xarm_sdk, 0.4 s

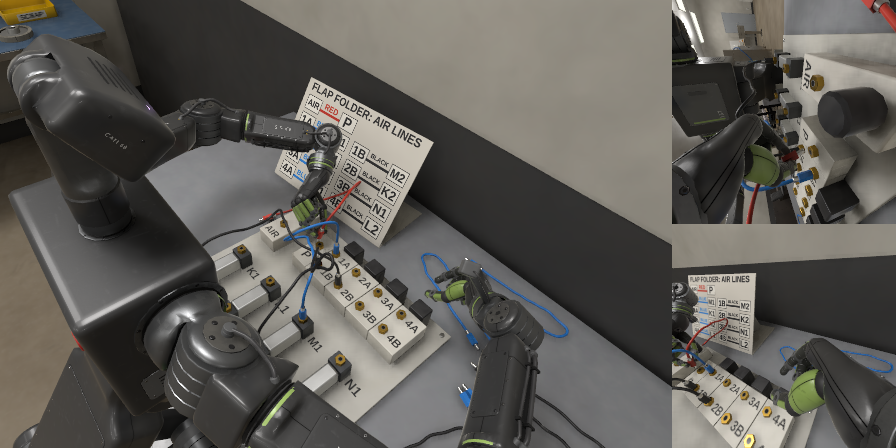R 478 -247 159, -16 66 -73, 97 24 0, 14, tips 15 27 124, 15 67 125, 6 44 74, -10 40 66, -22 39 60. L 428 54 97, -11 -77 -62, 99 -14 0, 2, tips 18 -34 124, 17 -57 125, 7 -45 63, -10 -43 56, -22 -42 51. Base. Camera -21 -477 826, 48 51 -71, 76 -64 6
right.set_servo_cartesian([477.7, -247.1, 158.7, -180.0, -43.1, 103.8])
right.set_gripper_position(120)
right.move_thumb(15.1, 26.7, 124.3)
right.move_index(15.3, 67.0, 125.3)
right.move_middle(6.4, 43.6, 74.2)
right.move_ring(-10.0, 40.3, 66.2)
right.move_little(-21.6, 39.2, 59.7)
left.set_servo_cartesian([427.6, 53.9, 96.9, 179.8, 51.5, 81.8])
left.set_gripper_position(16)
left.move_thumb(17.9, -34.3, 124.3)
left.move_index(16.6, -57.4, 125.3)
left.move_middle(6.7, -44.8, 62.9)
left.move_ring(-10.1, -43.2, 55.7)
left.move_little(-21.8, -41.5, 50.6)
base.move(0.0, 0.0, 0.0)

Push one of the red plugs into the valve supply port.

right.set_servo_cartesian([477.9, -247.1, 158.6, -180.0, -43.1, 103.9])
right.set_gripper_position(122)
right.move_thumb(15.3, 26.4, 124.3)
right.move_index(15.5, 66.3, 125.0)
right.move_middle(6.4, 43.6, 74.3)
right.move_ring(-10.0, 40.4, 66.3)
right.move_little(-21.5, 39.2, 59.7)
left.set_servo_cartesian([427.8, 51.0, 94.7, 179.7, 51.4, 81.8])
left.set_gripper_position(0)
left.move_thumb(17.7, -49.5, 119.2)
left.move_index(18.7, -43.0, 119.6)
left.move_middle(6.7, -44.8, 62.8)
left.move_ring(-10.2, -43.5, 55.5)
left.move_little(-21.3, -41.5, 50.5)
base.move(-0.1, 0.0, 0.0)
